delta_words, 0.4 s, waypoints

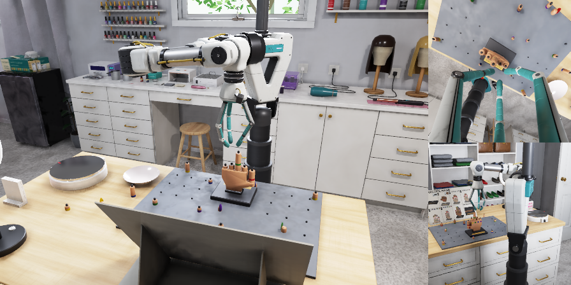R 57 407 940, -1 100 -1, -94 0 34, 25, tips 0 -20 199, 17 10 199, -16 10 199. Base. Camera 611, 0 40 92, 100 1 0

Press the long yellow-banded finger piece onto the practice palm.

R left 118 down 55 away 110 tipaway 0 open 6t500497500i503501500m497501500 B500500500
